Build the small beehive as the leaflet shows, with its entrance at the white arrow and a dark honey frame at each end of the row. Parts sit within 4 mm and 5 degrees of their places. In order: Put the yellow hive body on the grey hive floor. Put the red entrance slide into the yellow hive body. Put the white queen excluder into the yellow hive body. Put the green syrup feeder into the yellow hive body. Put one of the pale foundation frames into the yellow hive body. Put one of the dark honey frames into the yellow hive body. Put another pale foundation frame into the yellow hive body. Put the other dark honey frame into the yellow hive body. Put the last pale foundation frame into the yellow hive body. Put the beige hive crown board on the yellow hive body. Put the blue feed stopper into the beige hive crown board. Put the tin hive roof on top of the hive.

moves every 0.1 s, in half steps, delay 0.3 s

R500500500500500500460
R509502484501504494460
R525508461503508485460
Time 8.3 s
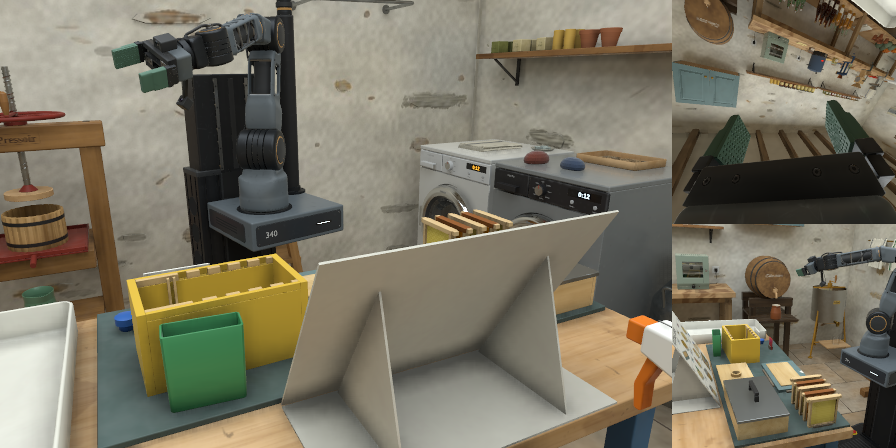C517 R405498507428525435569543441094e457474621

R542520438506512479500
R550530428507516472500
R555542421509516470460
R555552421509516470460
R554558425507514472465
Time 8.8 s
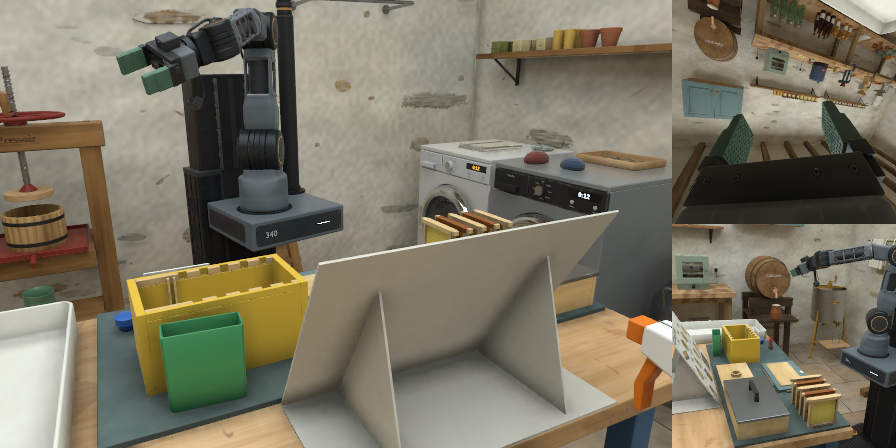C517 R411501497428536441569536437081e454472613

R550562430506514475500
R549568432507514472500
R549572432507514472500
R545574437507514472500
R544576441507514472500
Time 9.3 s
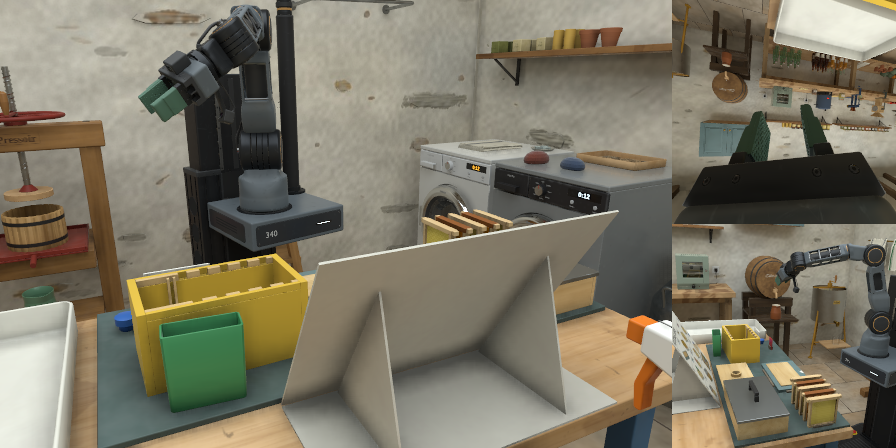C517 R427518474434562457566521428032e454475579

R543580443505516473500
R541584444505516473500
R539586448507516472500
R536588453509516470500
R533586459506516468500
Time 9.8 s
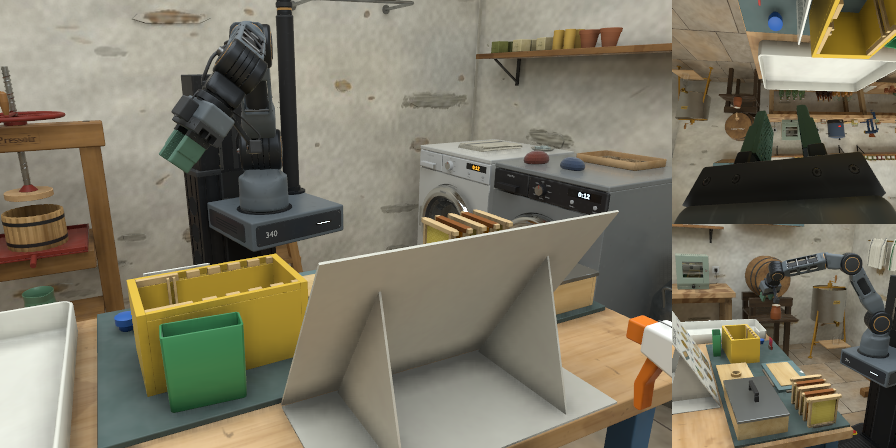C517 R438538459445578470559510420032e457484560

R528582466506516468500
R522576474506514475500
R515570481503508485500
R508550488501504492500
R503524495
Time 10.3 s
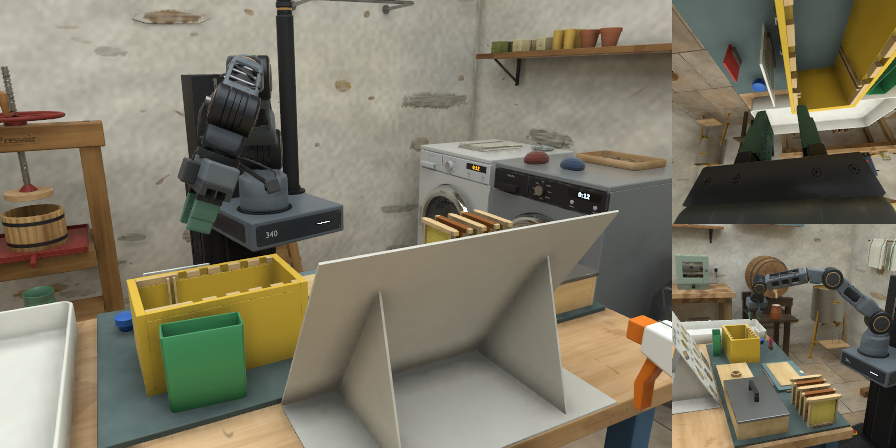C517 R447561447466593484547501412032e458501540

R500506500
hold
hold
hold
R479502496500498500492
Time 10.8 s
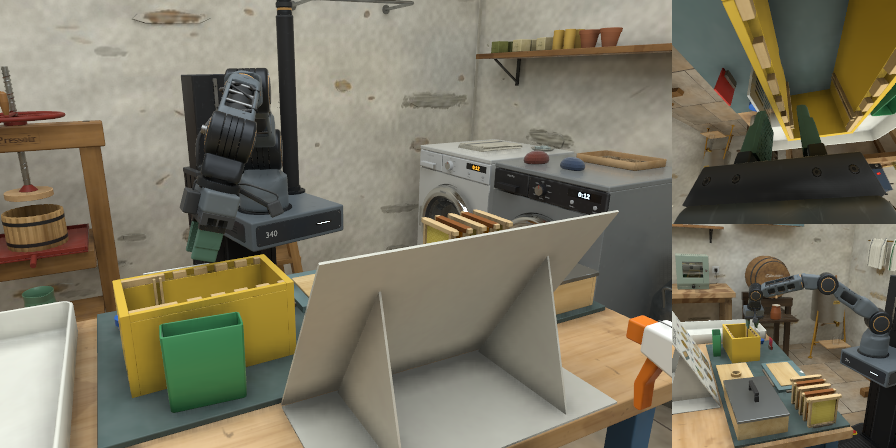C517 R449571445471595485544500410032e458508536

R460506495
R465516496
R483524497
R494530499
R496532501
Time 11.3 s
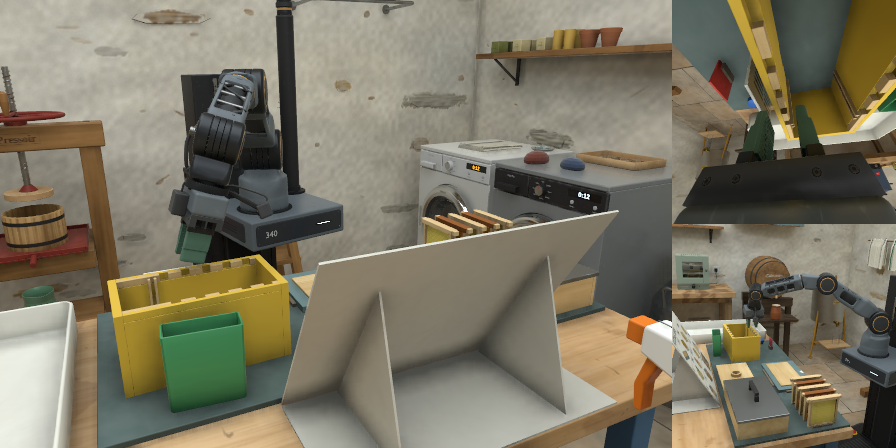C517 R443571445471595485545500411025e456508535

R498534500
R502534500
R502530500
R500526500
R500516500
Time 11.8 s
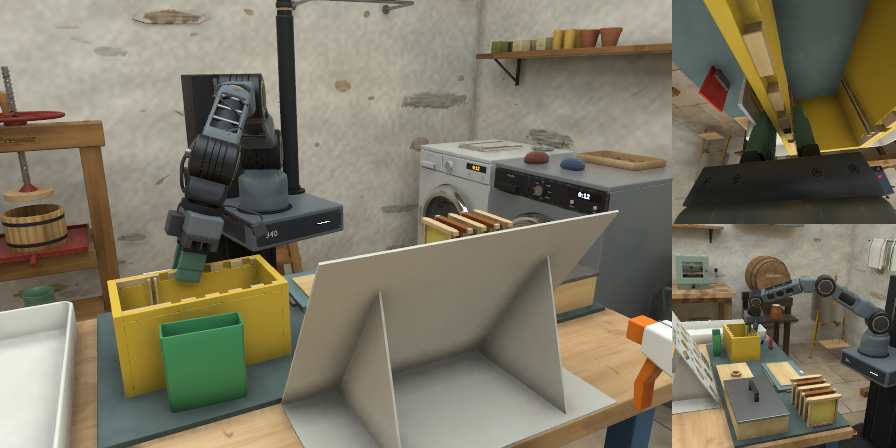C517 R442580444471595485545500411024e455511534

R500506500
hold
R500500500500500500476
hold
hold
hold
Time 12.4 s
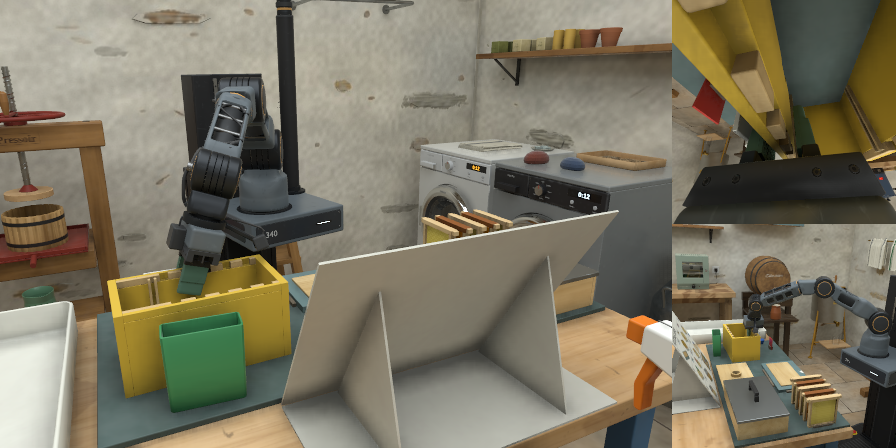C517 R442585444471595485545500411024e455513533

hold
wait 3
R504476497
R513454496
R542444509498502498500
R572452530
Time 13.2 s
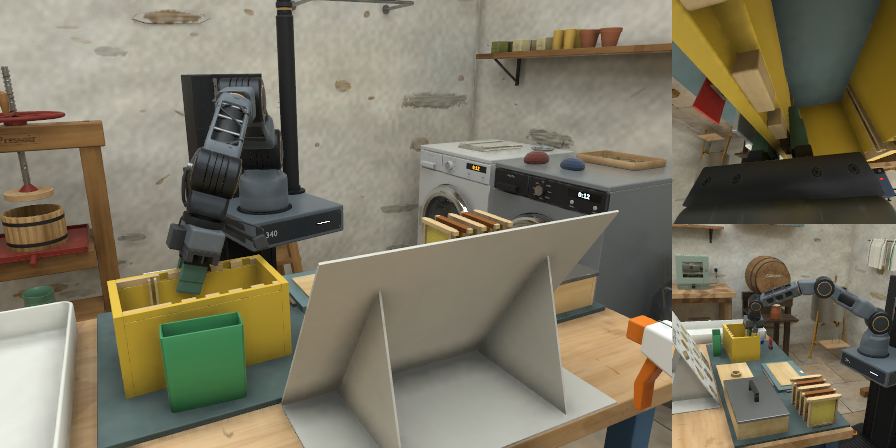C517 R442585444471595485545500411015e455513533

R589464541
R589480543498502498500
R587490543
R590492547
R587492553
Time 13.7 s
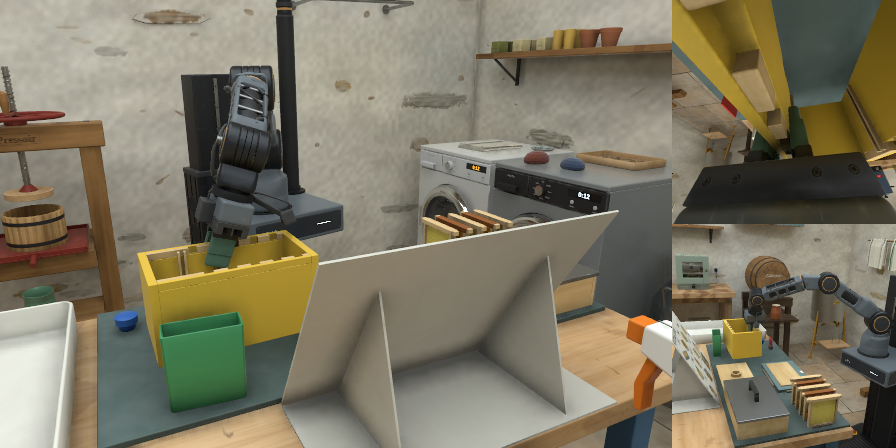C517 R456574450470595486544501410015e461506538

R580494559498502498500
R573496568
R566494573
R555494579
R546496585
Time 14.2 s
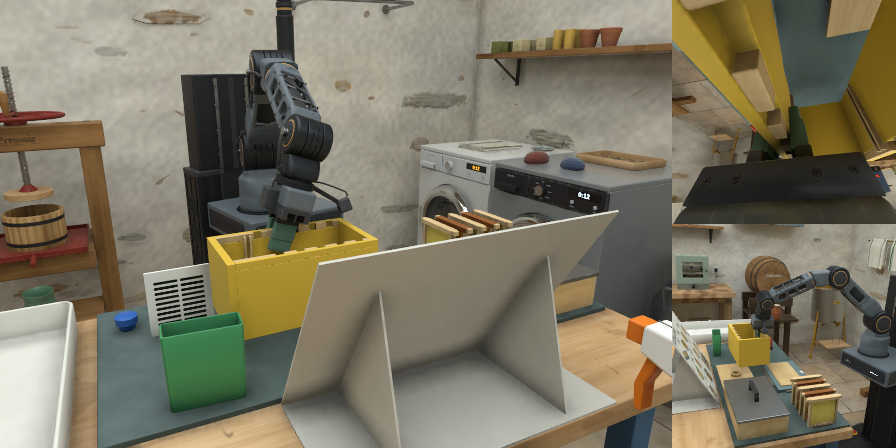C517 R480573463470595487543501410015e471498546

R541496592
R538496595
R535498593498502498500
R533500590
R528512574
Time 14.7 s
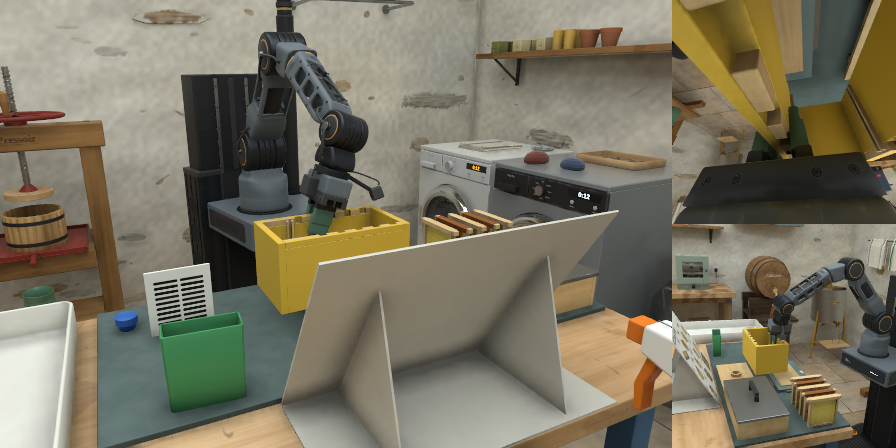C517 R495573486470595487542501409015e475487560

R520522555
R511518528500500500500
R503506508
R500500500
hold
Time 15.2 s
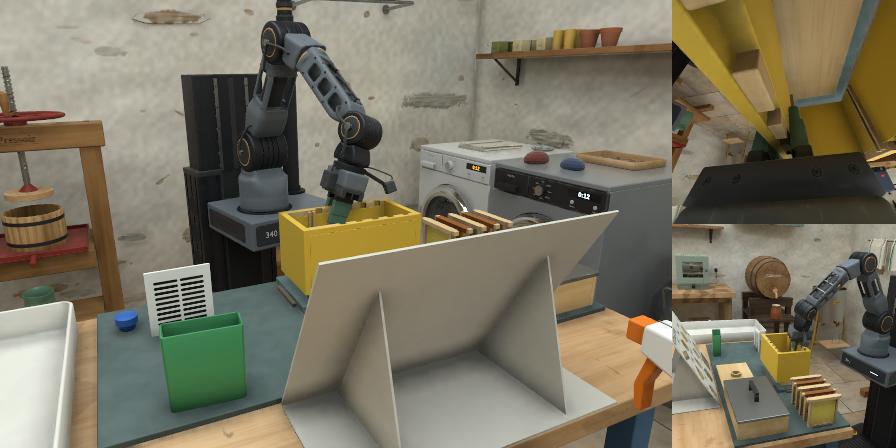C517 R503576508470595487542500409015e476482571

R500496500496500499500
hold
hold
R500502498498500498500
R500508498
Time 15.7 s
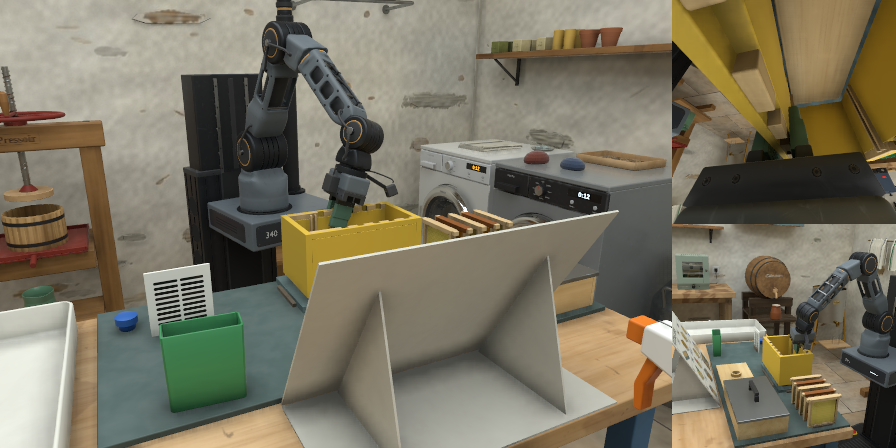C517 R503578509470594487542501409015e477482571

R500512498
R500512500
R500508500
R500502500
R500500500
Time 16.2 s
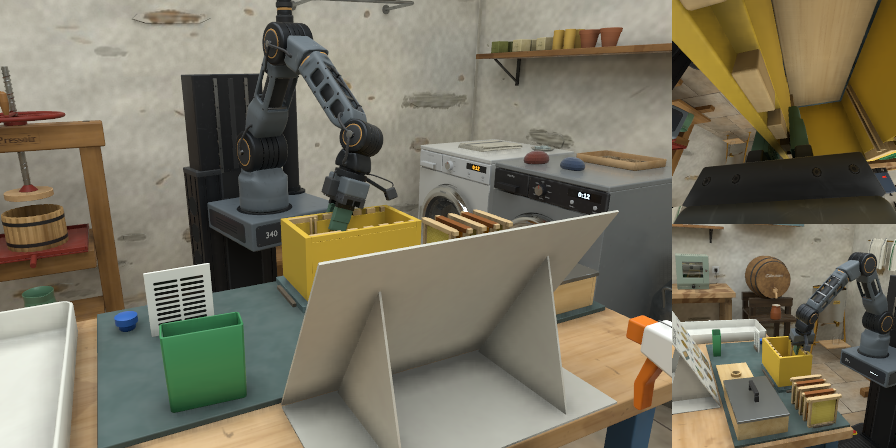C517 R503580509470594487542500409015e477482570

R500498500498500498500
hold
hold
R500502500500500500519
hold
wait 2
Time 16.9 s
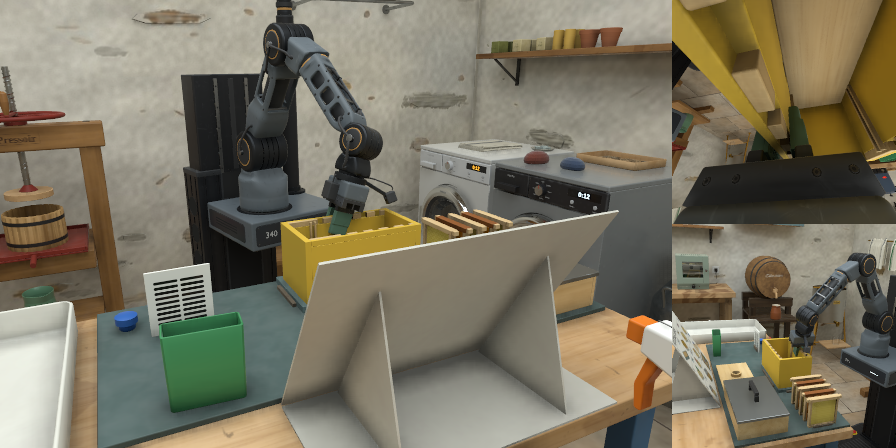C517 R503581509470595486542500409015e478483569

hold
hold
hold
hold
R500482500
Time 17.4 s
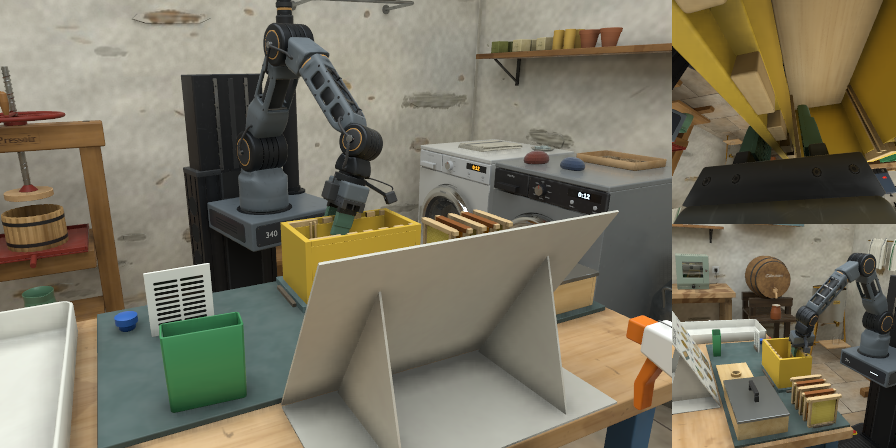C517 R503582509470595486542500409034e478483569

R500464500
R500448502
R496440499500502498530
R475446488499514494500
R453460478496526491500
R444476474496532489500
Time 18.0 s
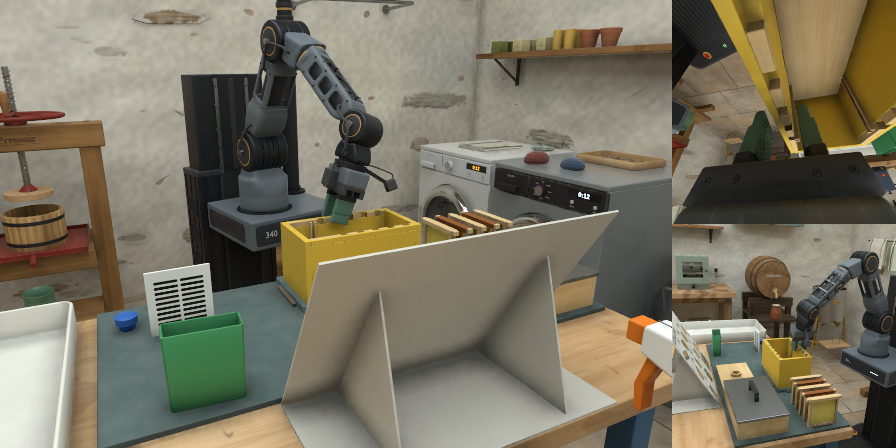C517 R503573509471595486541500409034e476481572

R444488474496532489500
R442492474496532489500
R440494474496534489500
R442496474496534489500
R444498472496532487500
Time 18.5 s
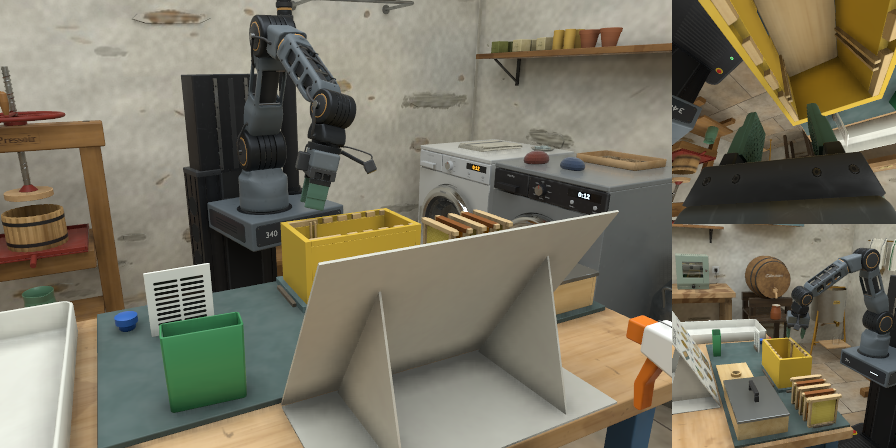C517 R490565503477597490517494402058e468478575

R442498472496532487500
R442498474494532489500
R444498474494532489500
R444498474496532489500
R442500472496532489500
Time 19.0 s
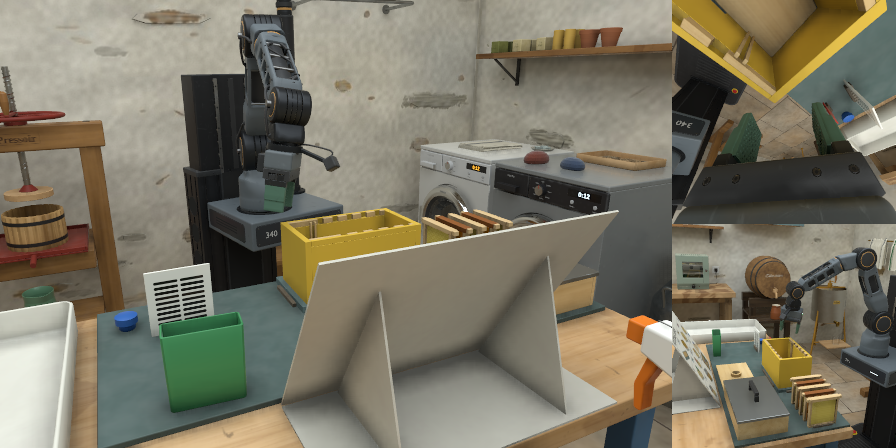C517 R474564495486599492484490402064e461477573

R444502474496532489500
R444504474496532489500
R444506474494532489500
R444508474494532487500
R444510474496532487500
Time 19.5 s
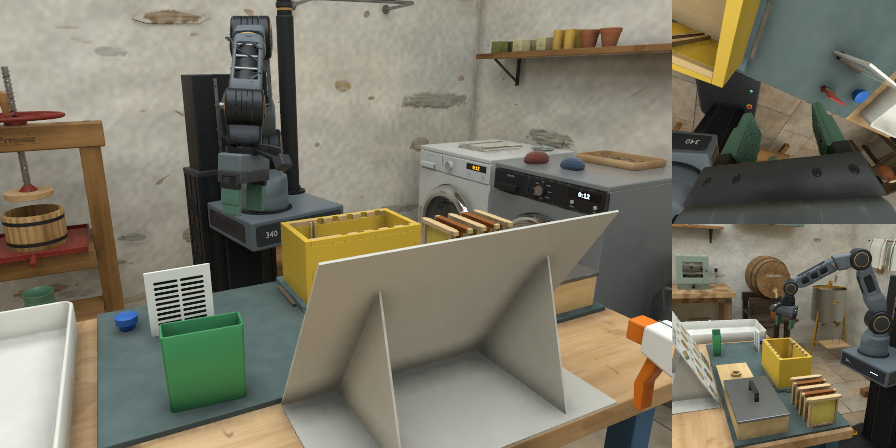C517 R458564488495599491453489413064e456478570

R444514472496532489500
R444518472496532489500
R444524474494532489500
R442534472494532489500
R446552473496530489500
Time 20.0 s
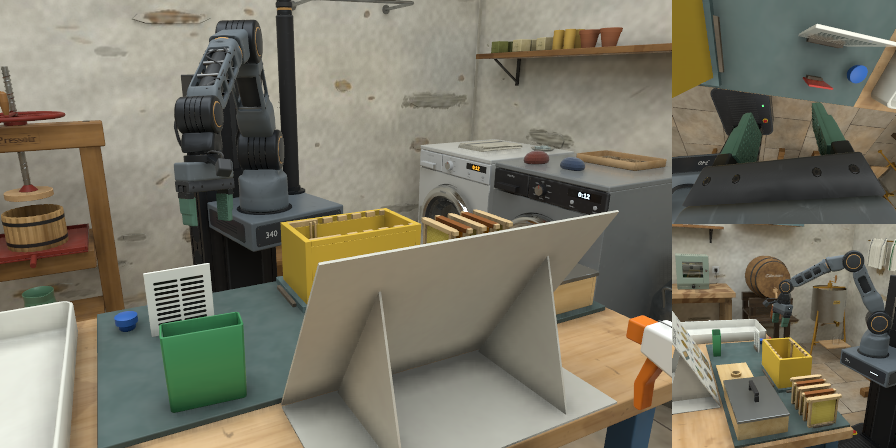C517 R443567480503599486427493432064e450481564

R453568476496528489500
R467574484497520492500
R482568491498510498500
R495542497498504500500
R500516500
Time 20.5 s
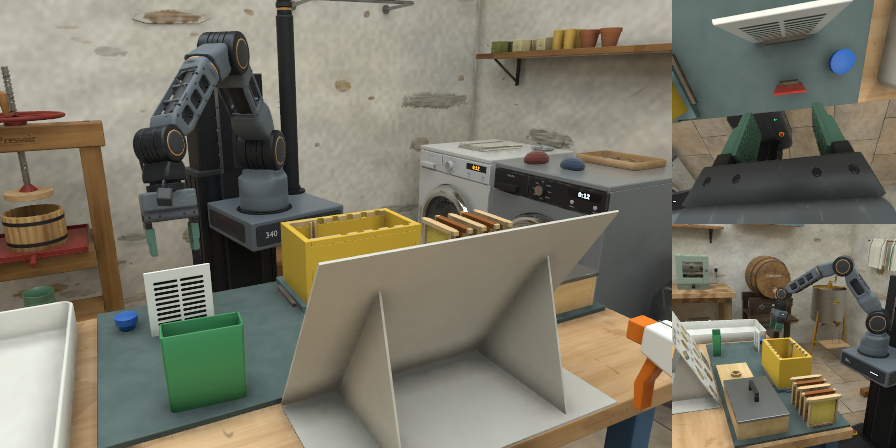C517 R428581474509598480410500456064e442488555

hold
hold
hold
R502512500
R504522499
R504526499502500500500
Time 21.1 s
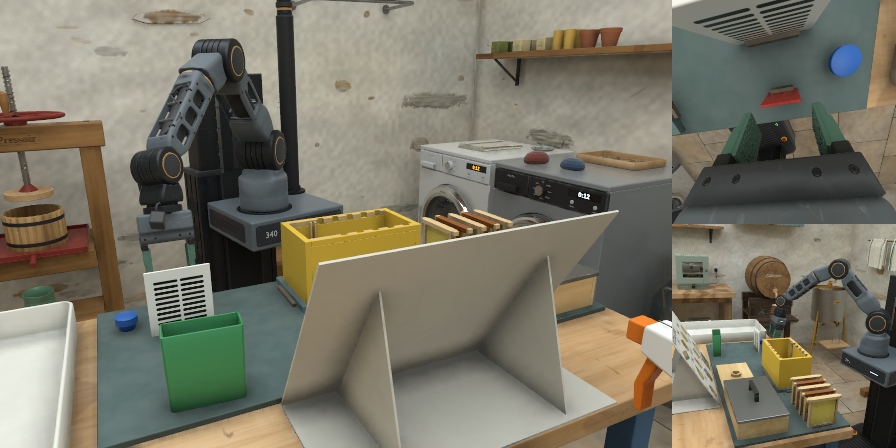C517 R427589473509597479409500459064e440492551

R502522500
hold
R500502500
R500500500500500500460
R500500500500500500460
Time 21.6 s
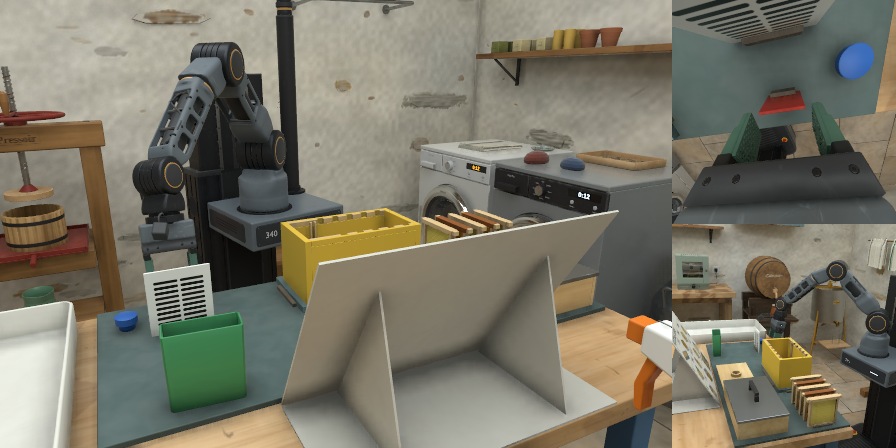C517 R427594473509598480409500459064e439494548

R500500500500500500460
hold
hold
R500500500500500500460
R500500500500500500490
R500500500500500500490
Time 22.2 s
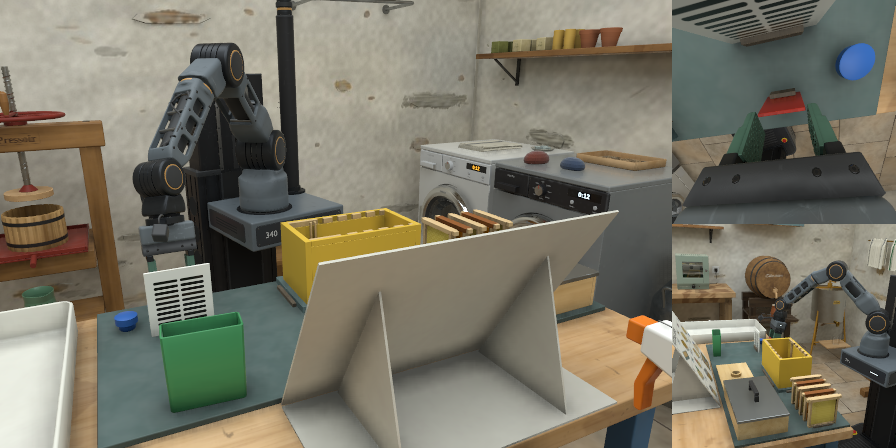C517 R427594473509597480409500459050e439494548

R500500500500500500490
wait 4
R500476500
R499452504
R501436526
R505436550
R520452567
R539474578
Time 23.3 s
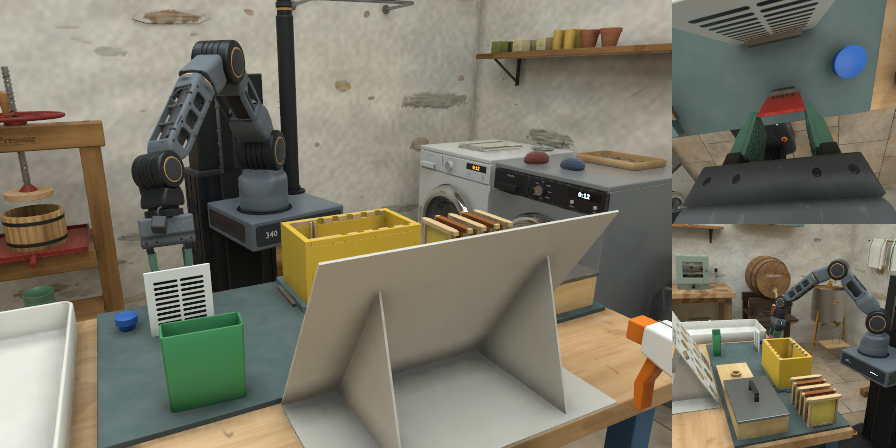C517 R427589473509597480409500459049e440492551

R562488570
R579494557
R588498547
R591498544
R591498542
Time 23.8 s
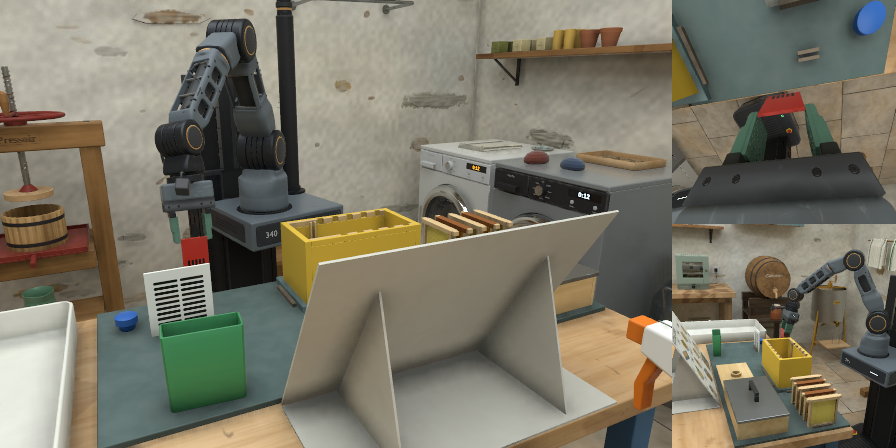C517 R436578491509597479409500459049e446480568

R593500540
R595500540
R595500540
R594500538
R596502535
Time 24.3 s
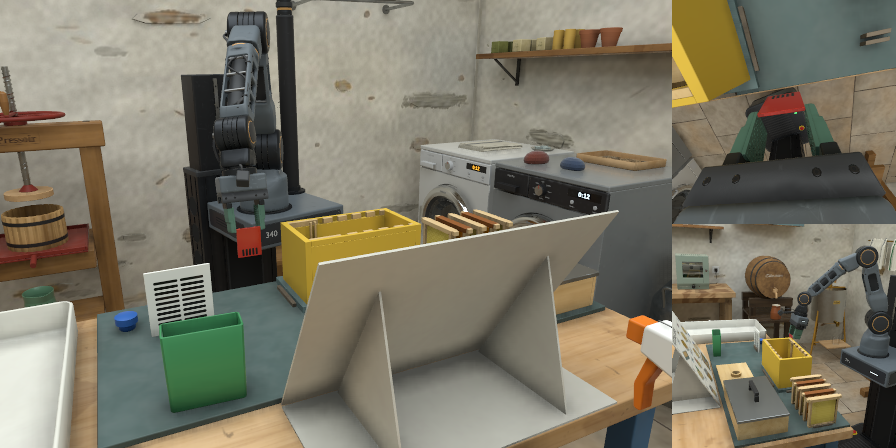C517 R461577503509598480409500459049e454475578

R597504533
R595506530
R584506525
R569504520
R543502513
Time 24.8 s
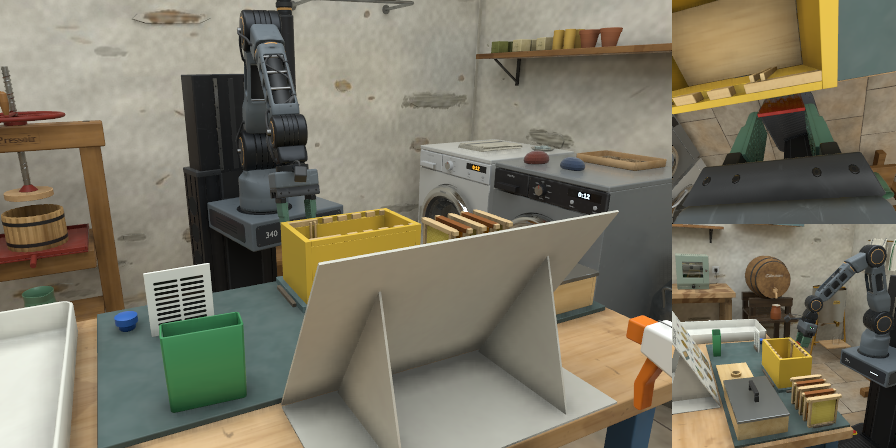C517 R487578513509597480409499459049e460474583

R519502505
hold
hold
hold
R501502494498500500500
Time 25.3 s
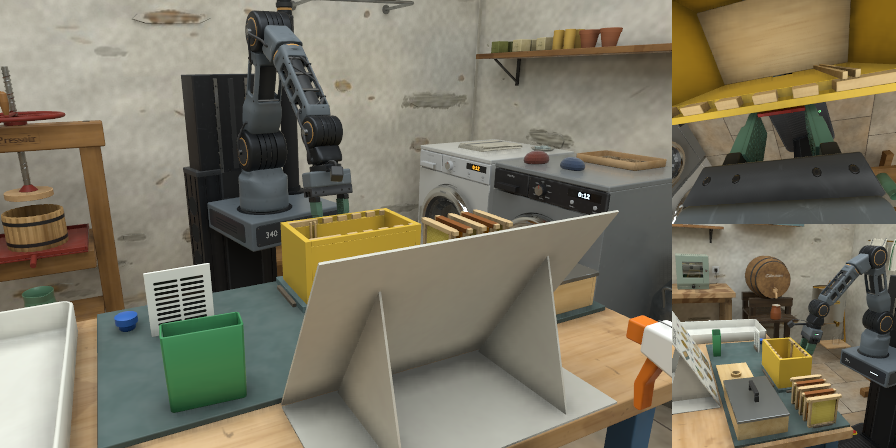C517 R502579517509598480409500459049e465475582

R500506490496500499500
R501508492
R501508494
R501508496
R500508498
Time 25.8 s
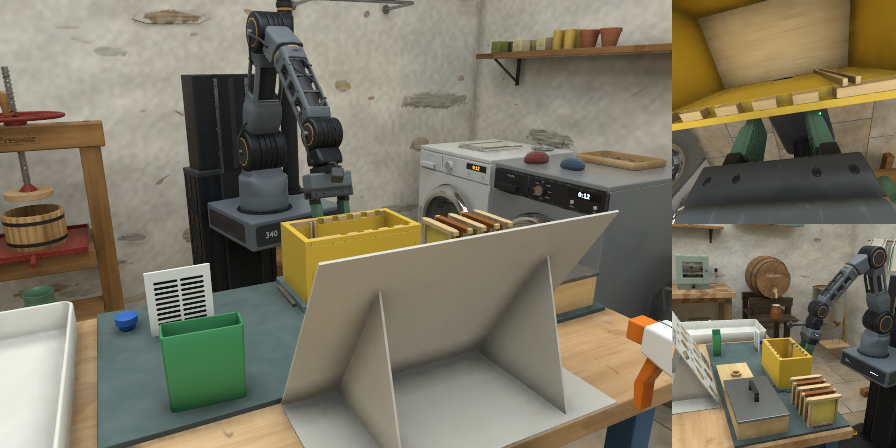C517 R502580516510597478409500459049e465475582

hold
hold
hold
R500514500
R502526500500500500500
R502530498502500502500
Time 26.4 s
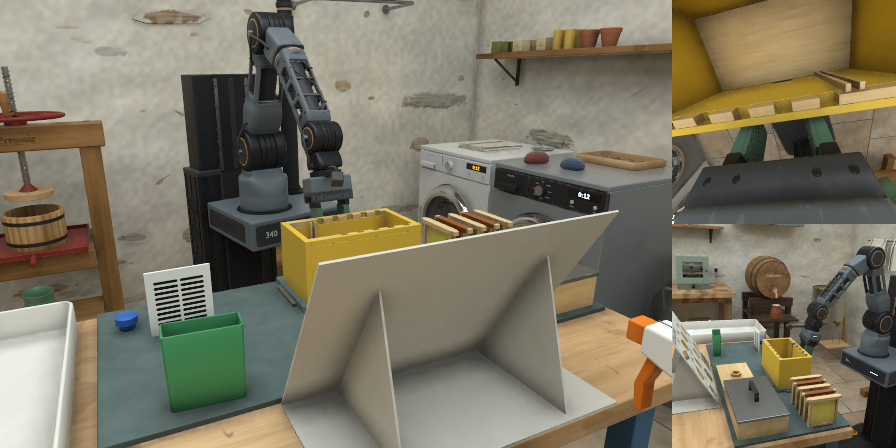C517 R502581515510597478409500459049e466476580

R500530500
R500526498502500500500
R500518498
R500510500500500500500
R500510500
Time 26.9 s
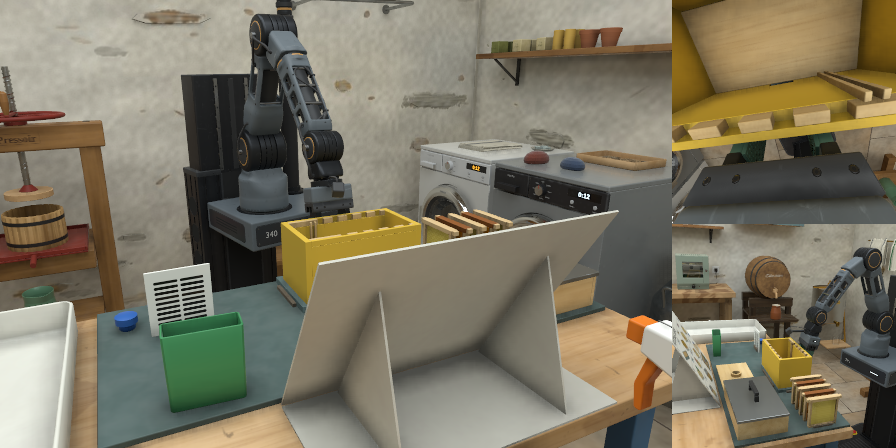C517 R502587515509597479409500458049e468477576

hold
hold
R500500500500500500511
hold
hold
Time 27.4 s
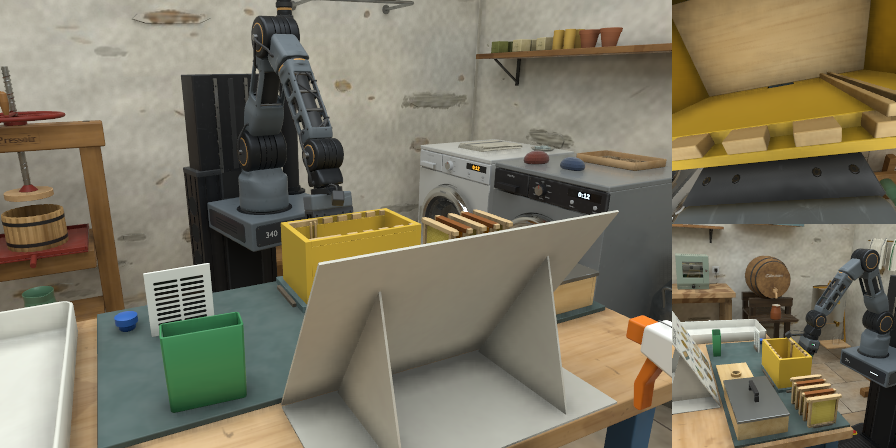C517 R502591515509597480409500459049e469478574

hold
hold
hold
hold
hold
R500474500
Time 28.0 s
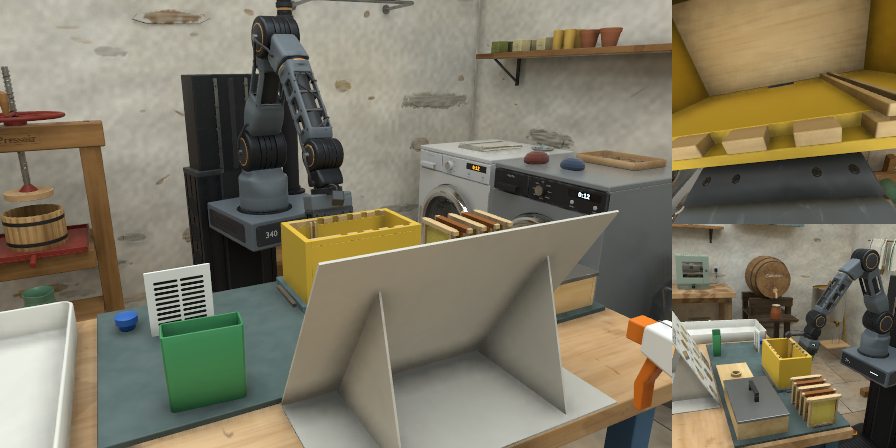C517 R502591515509597480409500459060e469478574

R498444502
R497422507
R494412503500502500464
R483412487502510500500
R468422469504520499500
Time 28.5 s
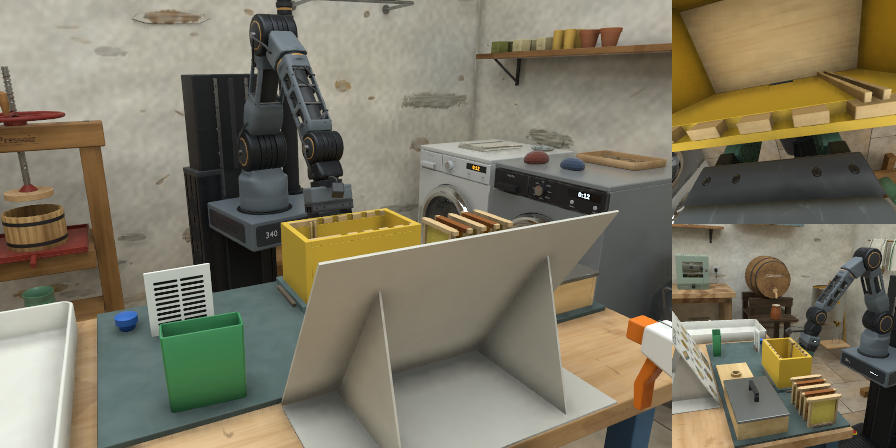C517 R502582516509597480409500459060e465475581

R457448455504530499500
R452468446504536499500
R449486444504536499500
R448494446504536499500
R448498446504536499500
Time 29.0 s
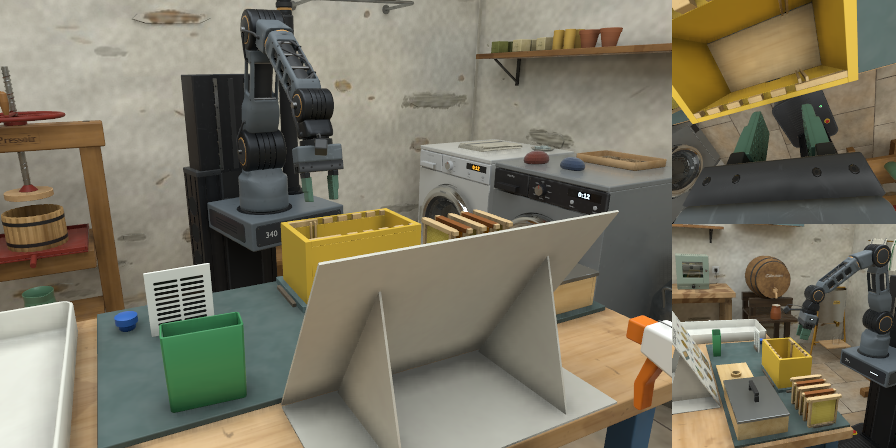C517 R495563510507598480404501472038e460473587

R448500446504536499500
R447500445502536500500
R448500446502536500500
R448500446504536499500
R448502446504536499500
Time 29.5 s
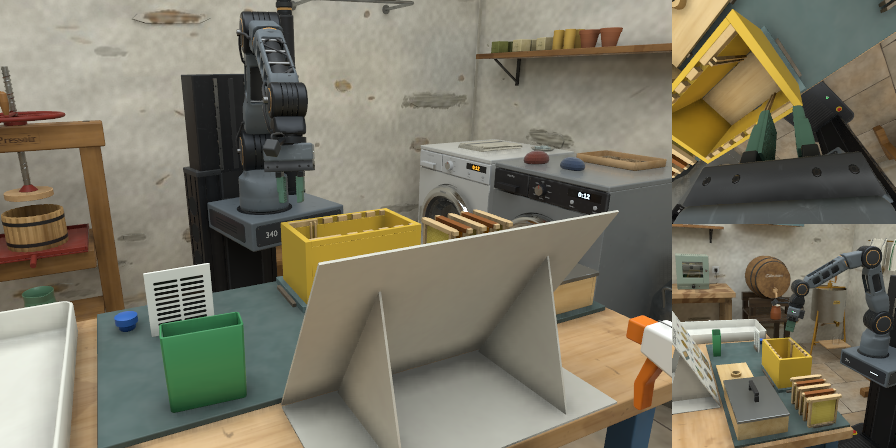C517 R481561495502599483400503507024e460476577

R448502446504536499500
R448502448502536500500
R450502448502536500500
R450502446504536499500
R450506446504534499500
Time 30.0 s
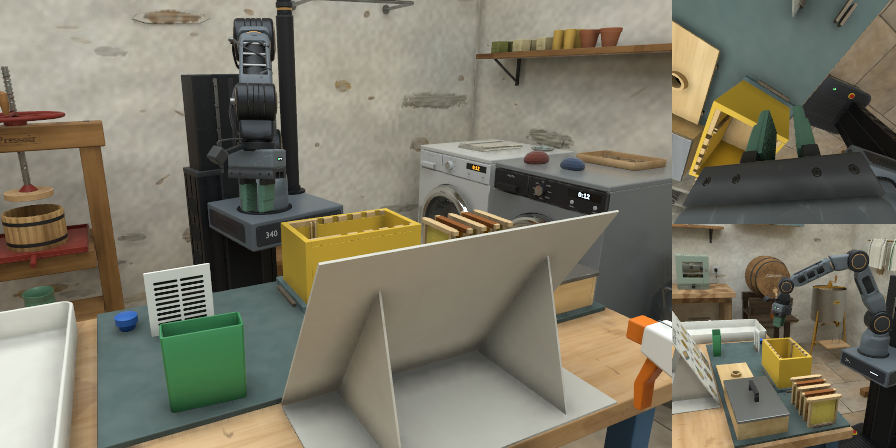C517 R466561480498599487409503541024e458481565

R448508448502536500500
R448510448502536500500
R450512448504536499500
R450518446504536499500
R452526448502534500500
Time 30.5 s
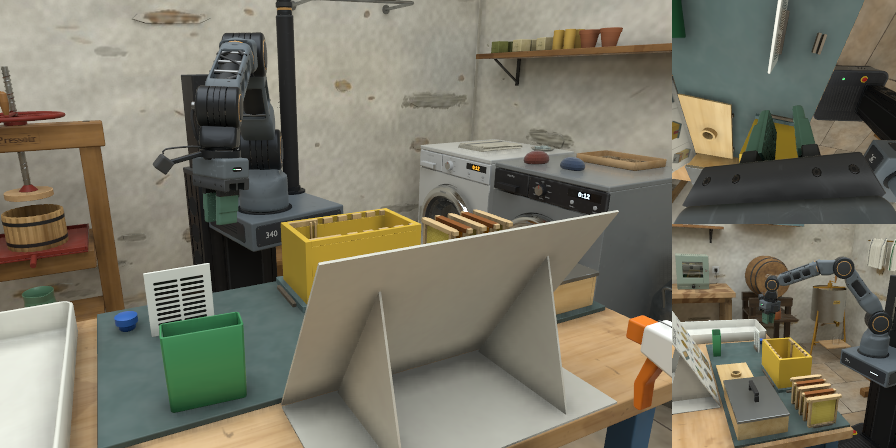C517 R452563466495600492429502570024e453490551

R460540458502528500500
R473548472502520500500
R485536486
R495516495
hold
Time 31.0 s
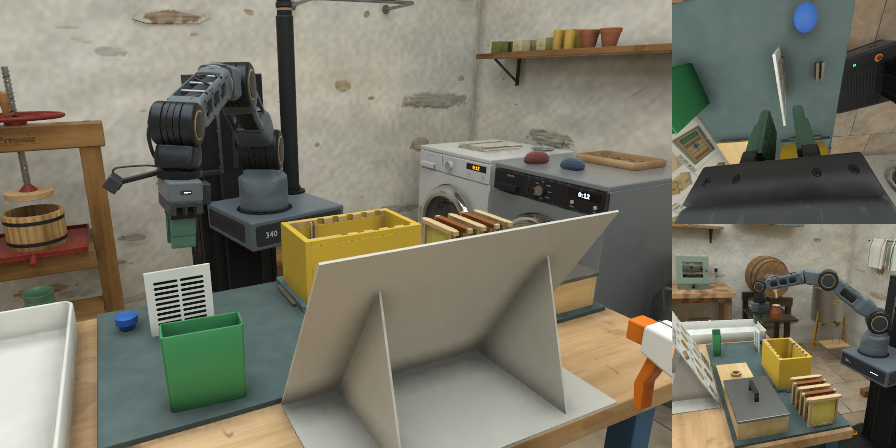C517 R439569452494600497455500589024e448506537

hold
R502514500
R502528502
R502534502
R500534500
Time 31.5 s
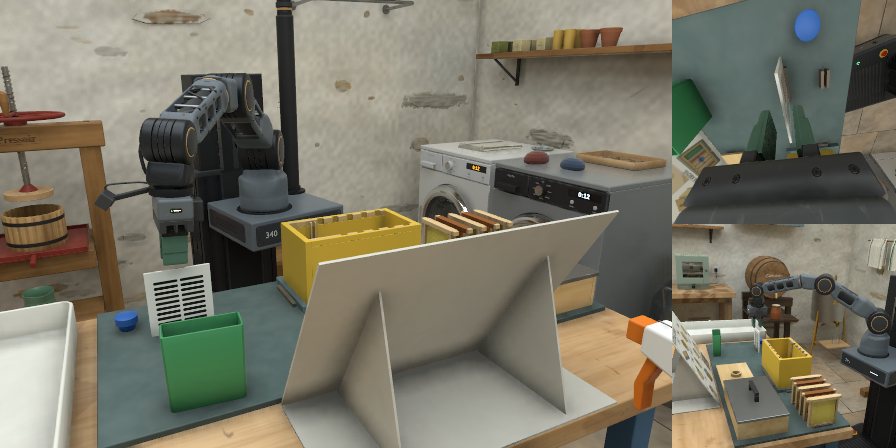C517 R436574450494600498458499591024e447510534

R500530500
R500526502500502498500
R500516502
R500504500498500500500
hold
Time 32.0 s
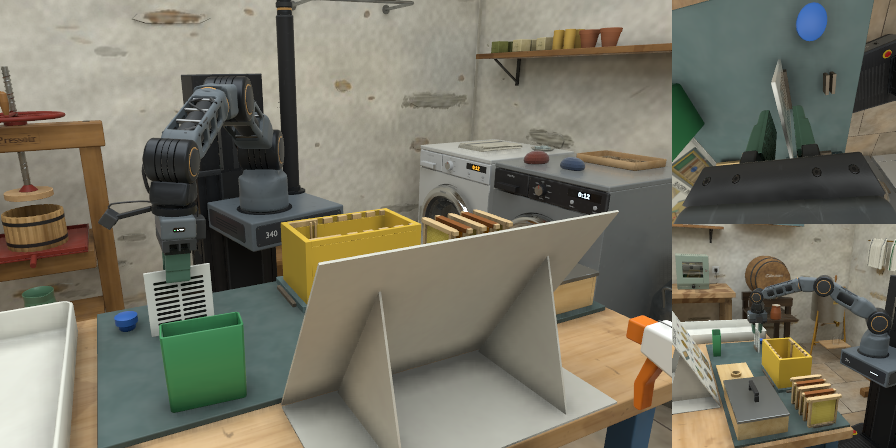C517 R437583450494600498458499591024e447512533

R500500500500500500476
R500500500
hold
hold
hold
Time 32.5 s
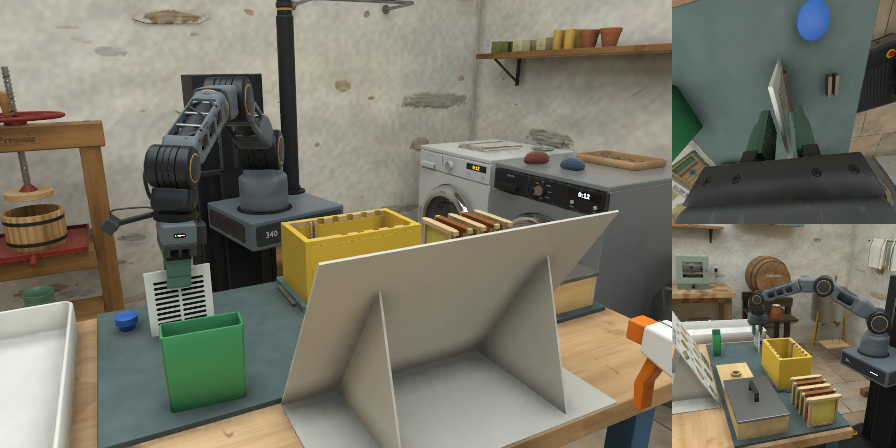C517 R437584450494600497459500591024e447512533

hold
hold
hold
R500476500
R500446500
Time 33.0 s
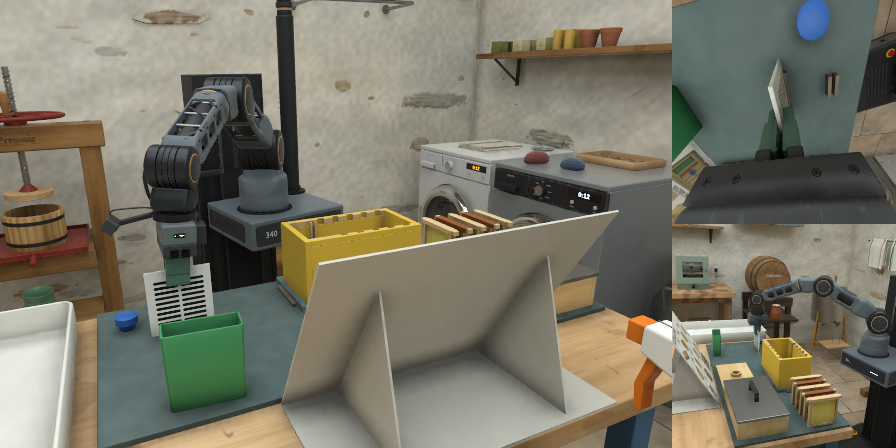C517 R437584450494600497459500591003e447512533

R505418503500496500500
R509404506500494500500
R518402511500488500500
R528404517500480500500
R537416524500472500500
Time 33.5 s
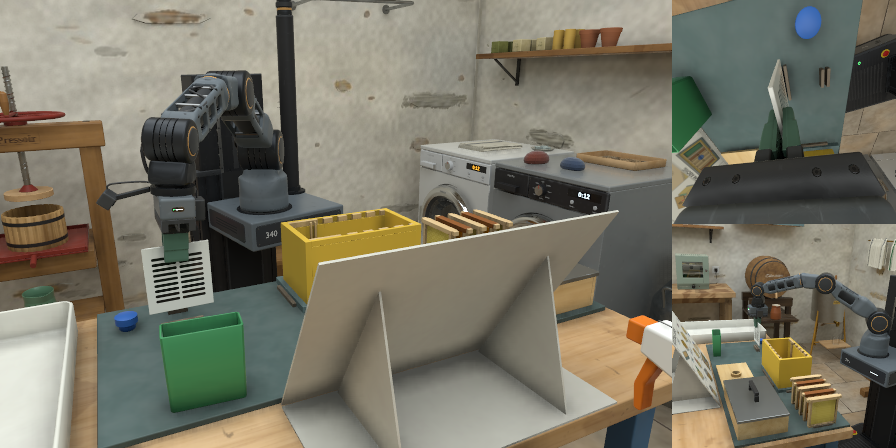C517 R437571451494600497457500590003e447509535

R543432527502468500500
R546448530502464500500
R546460530500464500500
R548472530500466500500
R548480530500464502500
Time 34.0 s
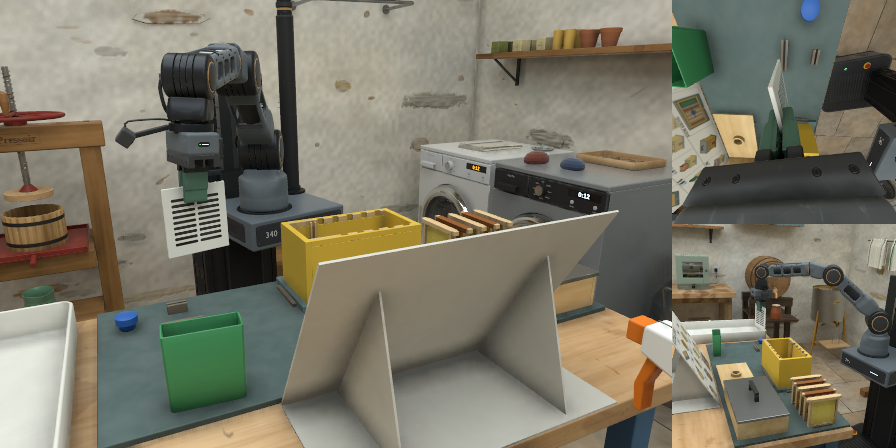C517 R447548456495600496437500577003e451499542

R548484530500464500500
R548488530500466500500
R548494530500464500500
R548496530502464500500
R548498530502466500500
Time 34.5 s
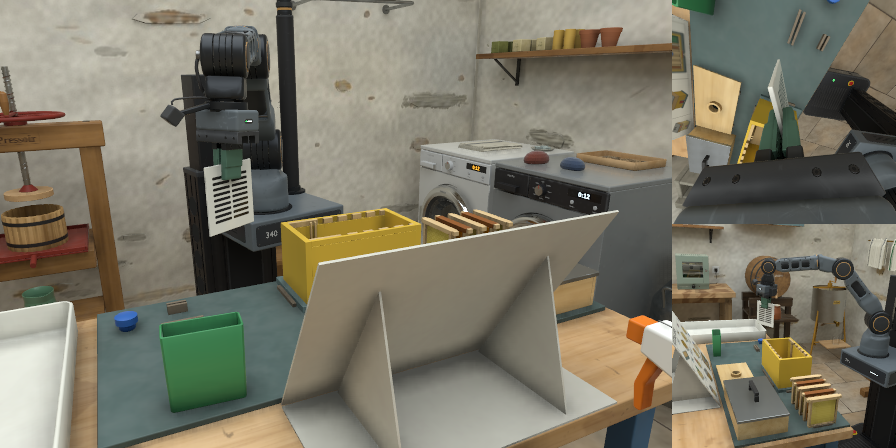C517 R460542465497600494414500551003e456490551

R548500530500466500500
R548500530500464500500
R548500530500464500500
R548502530500464500500
R548502532500464500500
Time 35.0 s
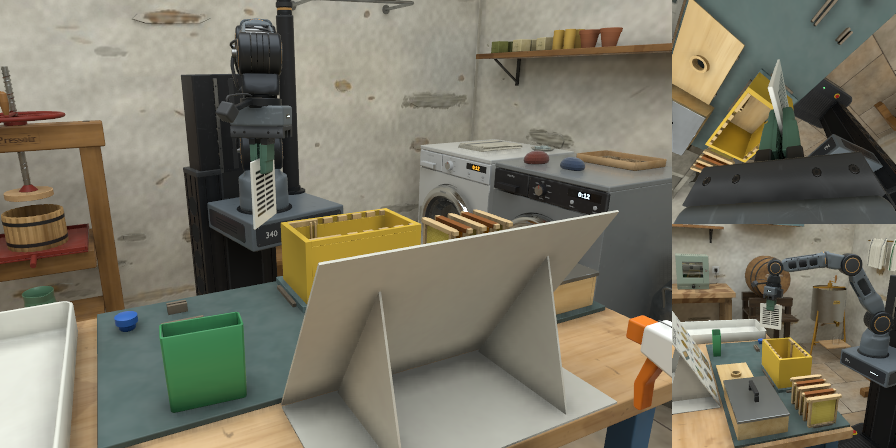C517 R474541473498600493402500519003e460485559

R548502530502466500500
R548504530502466500500
R548508530500464500500
R546510530500466498500
R539520525500472498500
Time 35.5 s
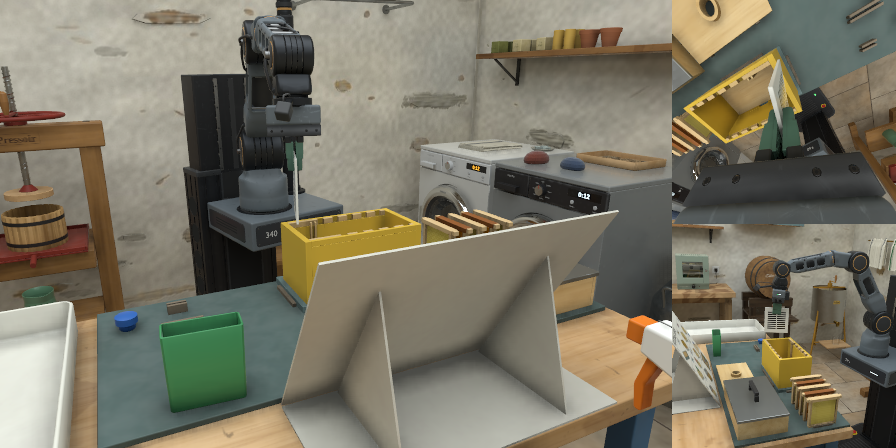C517 R487542482500600494401499485003e463481565

R530528519500478500500
R516522509
R505512503500496500500
hold
hold
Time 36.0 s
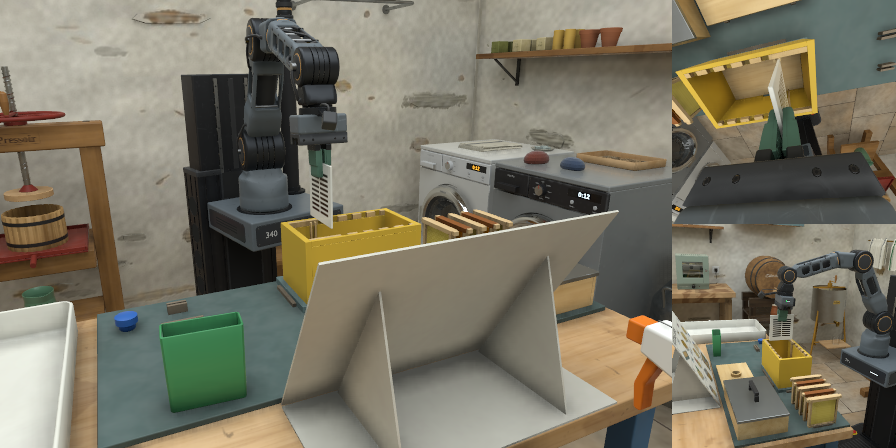C517 R498548488502600494409500459003e466480568

hold
R500504498
R500510498
R500512500
R500510500
R500508500
